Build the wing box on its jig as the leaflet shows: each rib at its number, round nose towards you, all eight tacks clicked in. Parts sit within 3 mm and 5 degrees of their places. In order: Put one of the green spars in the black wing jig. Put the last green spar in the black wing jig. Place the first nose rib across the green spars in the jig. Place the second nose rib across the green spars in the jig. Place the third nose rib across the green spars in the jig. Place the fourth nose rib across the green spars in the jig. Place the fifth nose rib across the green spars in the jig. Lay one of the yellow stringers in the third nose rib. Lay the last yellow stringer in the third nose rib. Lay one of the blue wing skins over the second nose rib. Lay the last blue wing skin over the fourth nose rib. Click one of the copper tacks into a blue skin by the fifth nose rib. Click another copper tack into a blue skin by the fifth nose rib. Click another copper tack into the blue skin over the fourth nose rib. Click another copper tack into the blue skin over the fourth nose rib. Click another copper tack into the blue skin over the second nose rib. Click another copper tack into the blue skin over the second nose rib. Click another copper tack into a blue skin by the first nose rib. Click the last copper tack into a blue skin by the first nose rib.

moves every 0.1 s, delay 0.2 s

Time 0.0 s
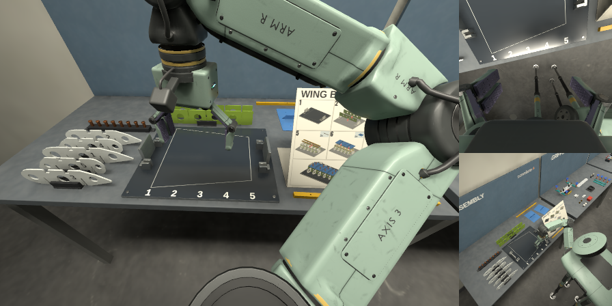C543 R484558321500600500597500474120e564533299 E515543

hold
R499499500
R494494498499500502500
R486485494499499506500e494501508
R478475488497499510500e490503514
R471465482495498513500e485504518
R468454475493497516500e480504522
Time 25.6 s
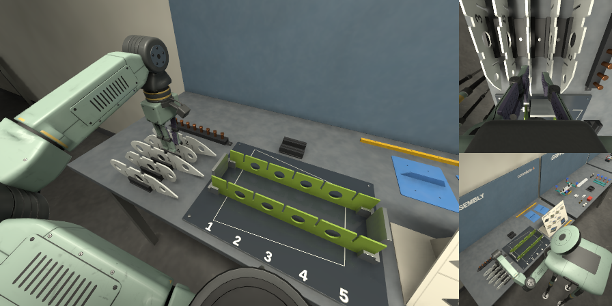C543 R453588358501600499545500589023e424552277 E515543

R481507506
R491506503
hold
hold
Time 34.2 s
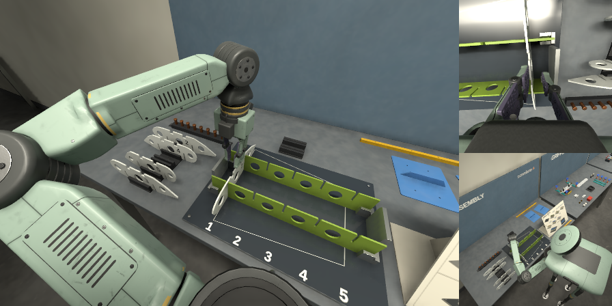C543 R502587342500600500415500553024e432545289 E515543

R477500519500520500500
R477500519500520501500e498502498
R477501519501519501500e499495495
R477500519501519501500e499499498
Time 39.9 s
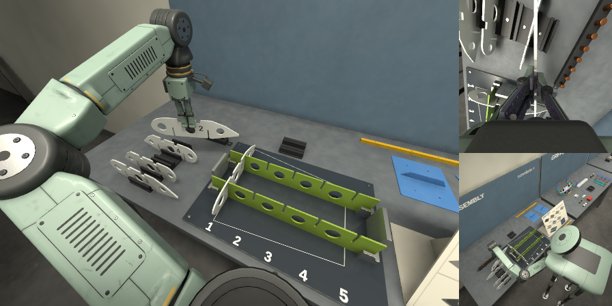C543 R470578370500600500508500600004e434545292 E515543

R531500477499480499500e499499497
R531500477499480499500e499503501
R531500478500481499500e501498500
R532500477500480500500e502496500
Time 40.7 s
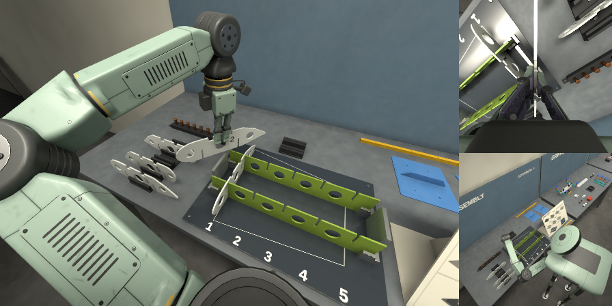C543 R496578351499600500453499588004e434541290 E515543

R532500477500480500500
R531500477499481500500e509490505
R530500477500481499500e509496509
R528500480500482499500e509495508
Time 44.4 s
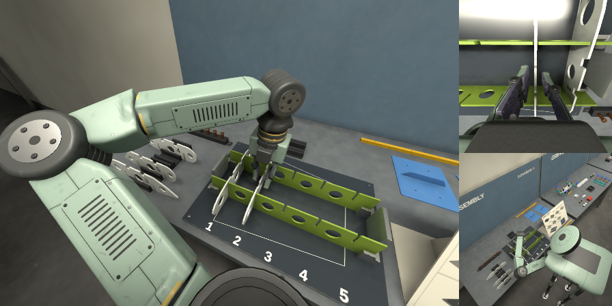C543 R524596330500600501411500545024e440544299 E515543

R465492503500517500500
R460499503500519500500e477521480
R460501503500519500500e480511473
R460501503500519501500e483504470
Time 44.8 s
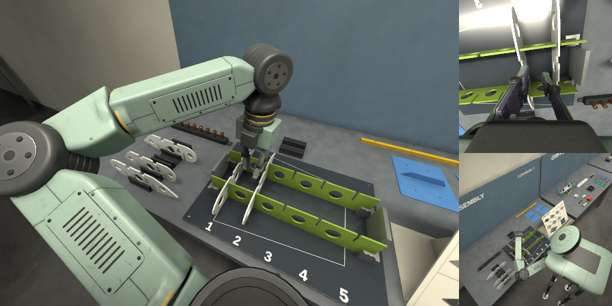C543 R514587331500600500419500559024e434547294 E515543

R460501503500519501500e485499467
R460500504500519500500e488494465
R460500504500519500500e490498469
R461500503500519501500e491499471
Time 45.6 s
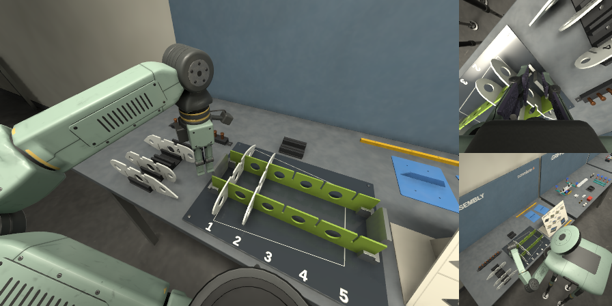C543 R480587334500600500463500593024e422550269 E515543

R461501503500519501500e497501482
R460501504500520500500e498498481
R460500503500520500500e500494482
R461499504500519500500e499499487
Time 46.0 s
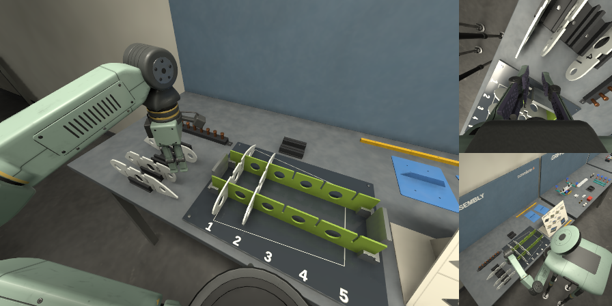C543 R464587335500600500490500599024e420551260 E515543

R460500504500519501500e498504491
R461501503501519501500e500499491
R462501503500519501500e500498491
R468501503500516500500e499502496
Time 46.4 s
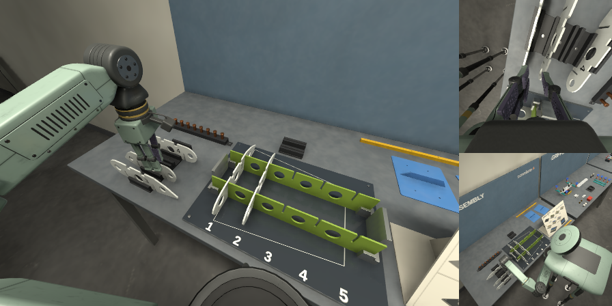C543 R447587337501600500518500598024e420551254 E515543

R474503503500513500500
R481506501500509501500
R489507500500505501500
hold
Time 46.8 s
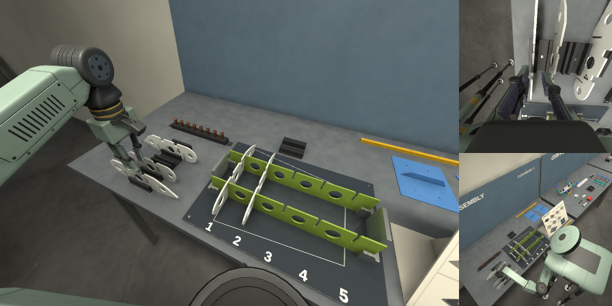C543 R433588338501600500540500592024e419552252 E515543

R499501501
hold
R500500500
R500502500
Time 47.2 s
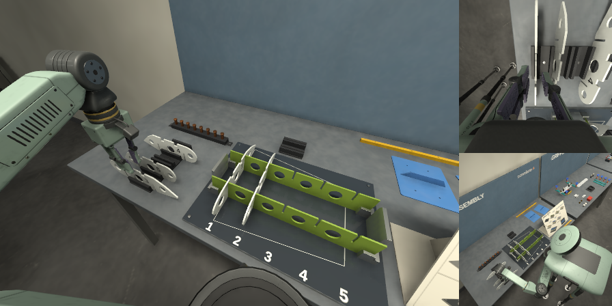C543 R430590338500600500544500590024e419553252 E515543

R500507500e501496496
R500513500e503490493
R500518500e501496494
R500521500e498506496
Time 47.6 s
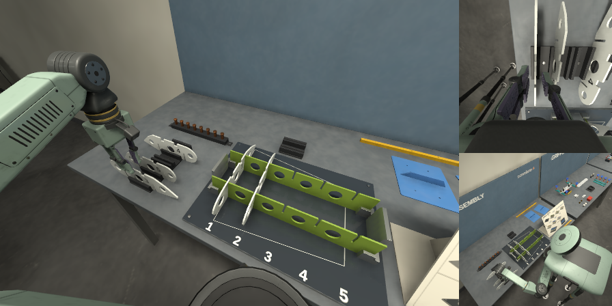C543 R430591338500600500544500590024e419553252 E515543

R500518500e497509497
R500512500e498506498
R500506500e499503498
hold
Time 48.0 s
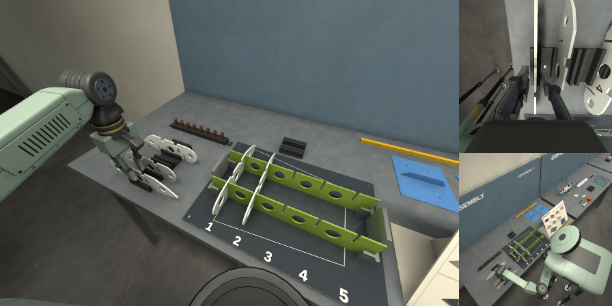C543 R430599338500600499544501590024e419553250 E515543

hold
R500499500501501500476
hold
R500500500500500500500
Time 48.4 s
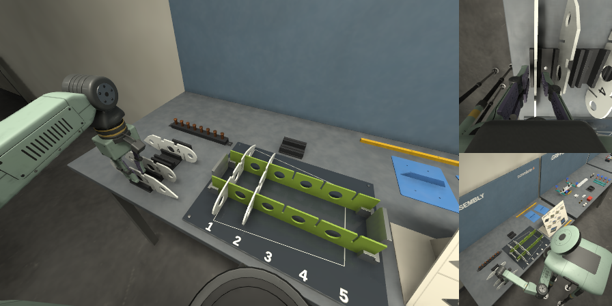C543 R430600338500600500544500590024e418554250 E515543

hold
hold
hold
hold
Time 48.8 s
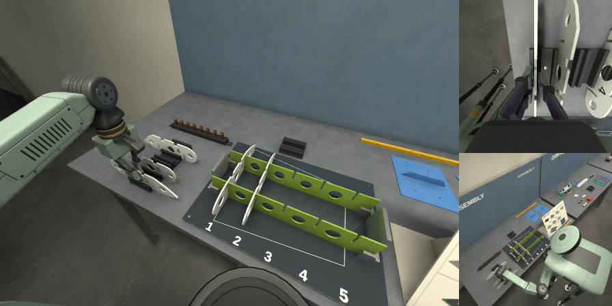C543 R430600338500600500545500589004e418554250 E515543

hold
R500499500
R500491500
R500480500
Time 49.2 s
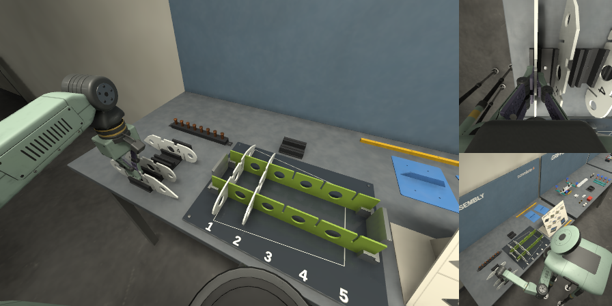C543 R430600338500600500545500589004e418554250 E515543

R500469500
R501462500
R504458500500499500500
R509463499500496500500e506485506
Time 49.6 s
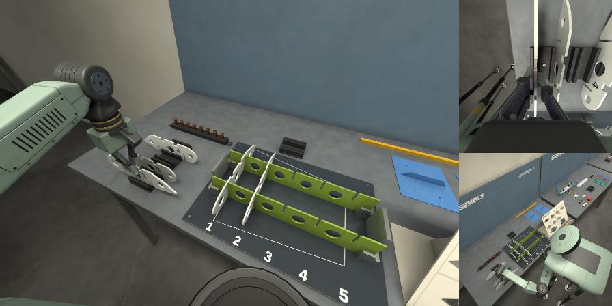C543 R430593338500600500545500589004e419551250 E515543

R524476496500490500500e504491504
R539489494500484500500e502495503
R546498493499482500500e501498504
R548500493499481499500e500501508
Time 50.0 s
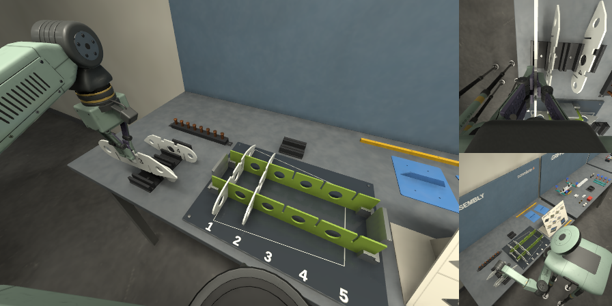C543 R435579337500600500538500592004e422545252 E515543

R550500493500480499500e501500509
R550500493500480499500e502498512
R549500493500480500500e502498515
R548500492500480499500e503499519
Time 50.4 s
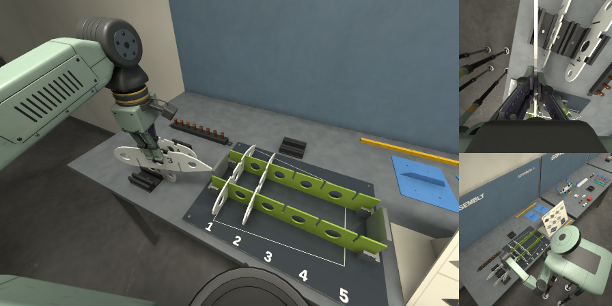C543 R455578334500600500512500599004e422544254 E515543

R548500492500481499500e504499521
R548501493499481499500e504500526
R549501493499480499500e507498529
R549500493500480499500e509498531
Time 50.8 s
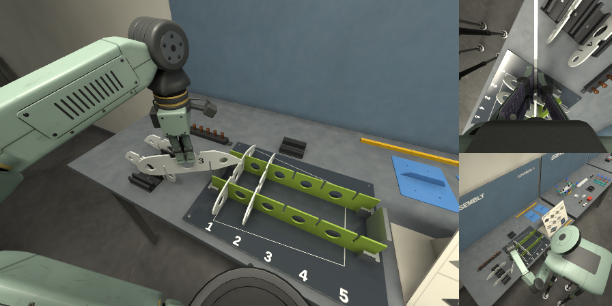C543 R475578331499600501483499599004e424542262 E515543

R549499493500481500500e510501535
R548500493500481500500e513501538
R549500493500480499500e517497537
R550500492500480499500e520495538
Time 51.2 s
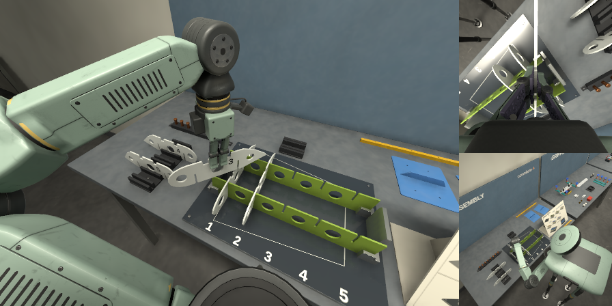C543 R495578328499600500456500590004e428542275 E515543

R549500492500480500500e524489534
R549500493500480500500e527490534
R548500493500480499500e529494535
R546499493500481499500e530495534
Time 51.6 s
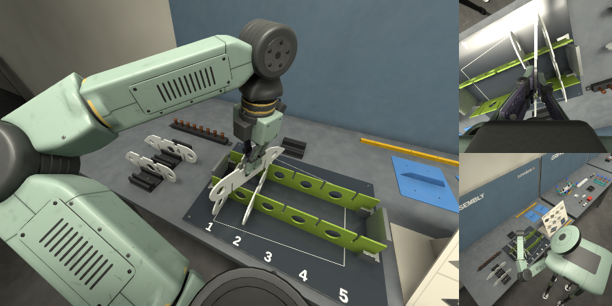C543 R516578325499600500432500574004e436539290 E515543

R540501495500484499500e528499531
R532502496501487499500e524500524
R522504497500491499500e517502517
R514505498500494500500e510503511
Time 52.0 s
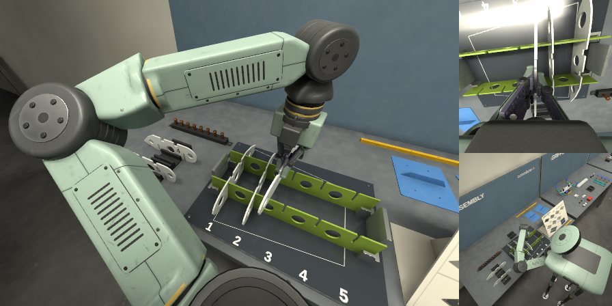C543 R535578322500600500415500553004e449536304 E515543

R506504499500497500500e504504506
hold
hold
R500508500
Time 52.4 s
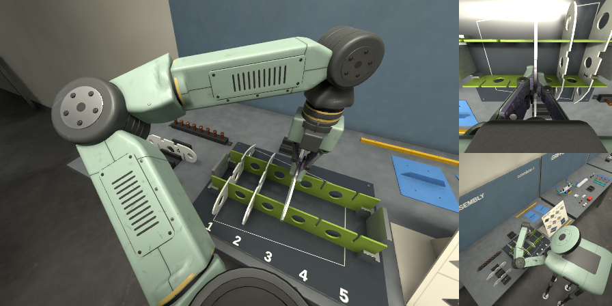C543 R542580321500600500411500545004e454537310 E515543

R500517500
R500523500
R499524500
R500522500
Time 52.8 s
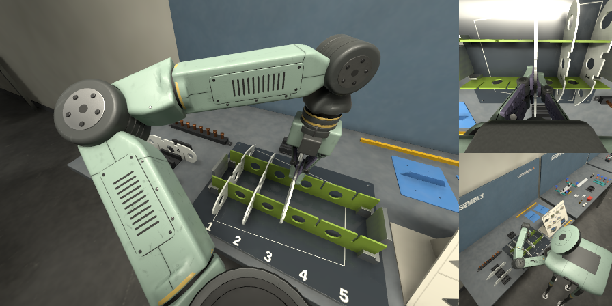C543 R542583321500600500411500545004e454538310 E515543

R500519500
R500517500
R499517499
R499515499
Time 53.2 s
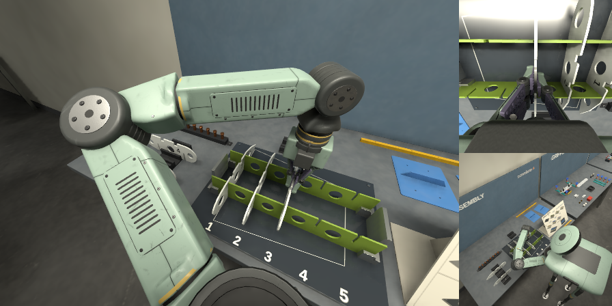C543 R542592321500600500411500545004e453542311 E515543

R500512499
R500507499
hold
hold
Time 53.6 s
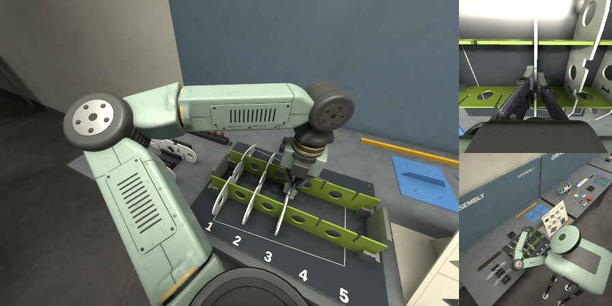C543 R542599321500600501411500545004e452544312 E515543

R499501499499500500518
hold
hold
hold
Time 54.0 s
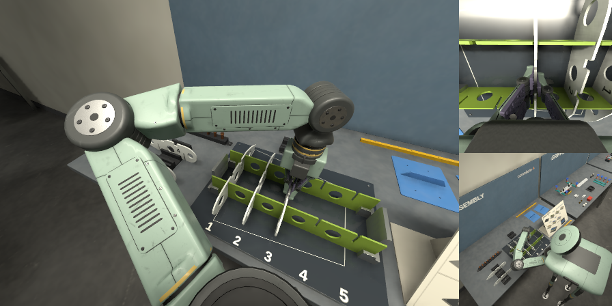C543 R542599321500600500411500545006e452544312 E515543

hold
hold
R500495500
R500487500
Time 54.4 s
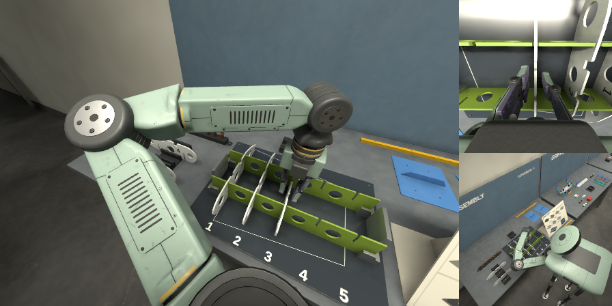C543 R542599321500600500411500545024e452544312 E515543

R496477502500502500500
R490469506500505500500
R480472511500509500500
R469485517500515500500
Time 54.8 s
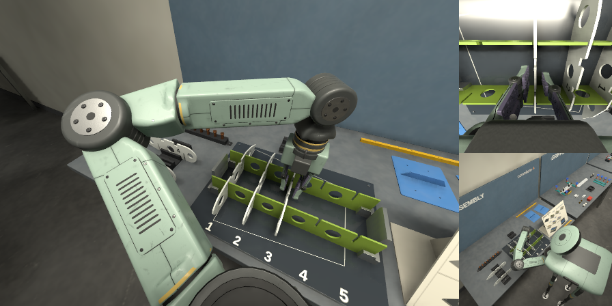C543 R541594321500600500411500546024e452543311 E515543

R461496521500518500500
R459501522500519501500e475520485
R460501521500519501500e477508479
R460501521500519501500e479498473
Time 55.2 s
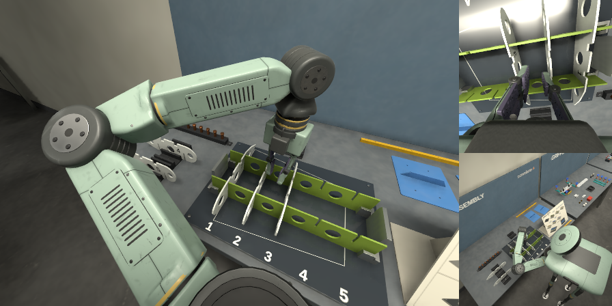C543 R530587328501600500421501562024e444548307 E515543

R458500522500520500500e481500474
R459500522501520500500e484499475
R460500522501519500500e486501479
R460501521501519501500e489496479
